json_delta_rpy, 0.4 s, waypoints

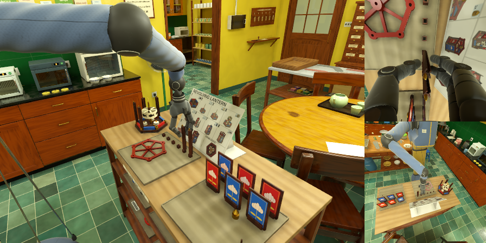R 864 -314 132, 6 -2 -100, 100 -6 6, 18, tips 0 -22 177, 15 20 178, -15 18 178. Base. Camera 307 -1088 679, 52 72 -45, 80 -60 -5

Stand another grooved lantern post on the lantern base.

{"arm": {"position": {"x": 0.4, "y": 0.6, "z": 0.7}, "grip": 0.00, "thumb": {"thumb_x": 0.0, "thumb_y": 6.8, "thumb_z": 0.2}, "index": {"index_x": 0.0, "index_y": -7.3, "index_z": 0.2}, "middle": {"middle_x": 0.0, "middle_y": -6.6, "middle_z": -0.1}}}
